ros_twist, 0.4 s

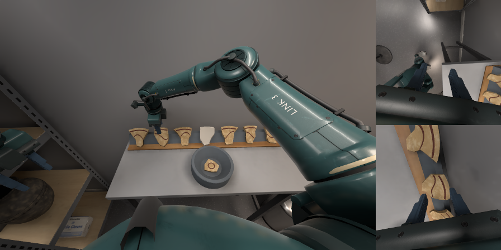R 581 -5 115, 18 -4 -98, 96 -22 19, 47. L 366 330 212, 0 -1 -100, 87 -49 1, 47. Base. Head -15 42. Camera 110 -22 534, 72 -19 -67, -26 -97 0

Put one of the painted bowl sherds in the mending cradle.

right_twist: {linear: {x: 0.034, y: -0.016, z: -0.076}, angular: {x: 0.00, y: 0.00, z: 0.00}}
right_gripper: {position: 0.047}
left_twist: {linear: {x: 0.000, y: 0.000, z: 0.000}, angular: {x: 0.00, y: 0.00, z: 0.00}}
left_gripper: {position: 0.047}
cmd_vel: {linear: {x: 0.000, y: 0.000}, angular: {z: 0.000}}
head: {pan: 0.00, tilt: 0.00}
